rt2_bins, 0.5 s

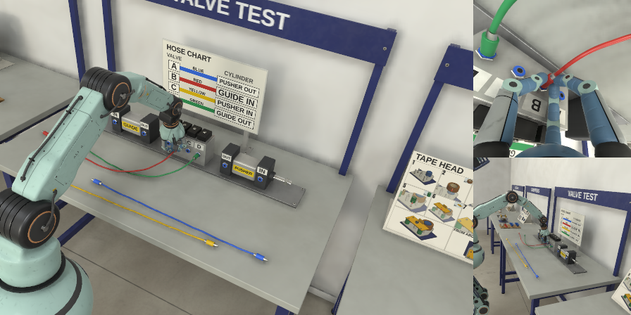R 660 31 73, 29 9 -95, -22 98 2, 8, tips 0 -17 148, 9 6 146, -5 7 145. Base. Camera -435 -690 1032, 74 30 -60, 45 -89 11

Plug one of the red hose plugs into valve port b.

0 123 128 128 128 128 128 244 128 128 128 128 128 128 128 128 128 128 128 128
